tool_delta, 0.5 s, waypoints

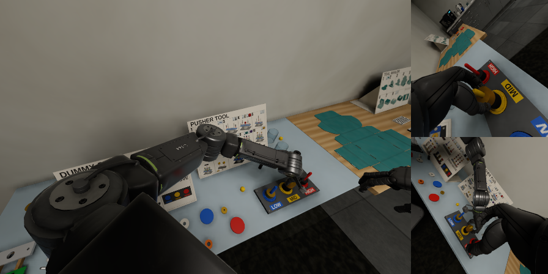R 426 342 125, 0 100 0, -64 0 77, 52, tips 13 7 105, 20 71 105, 5 72 105, -8 34 55, -18 33 50. L 382 580 278, 0 100 0, -94 0 -34, 31, tips 13 -15 105, 20 -59 106, 5 -58 105, -9 -36 47, -18 -35 43. Base. Head 35 46. Camera 656, 0 72 69, 100 0 0

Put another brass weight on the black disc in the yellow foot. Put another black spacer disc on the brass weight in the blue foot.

R500500500i500500500m500500500r500500500l500500500 L500500514500500500485t500486497i500508499m500506497r500501501l500500501 B500500500 E497500
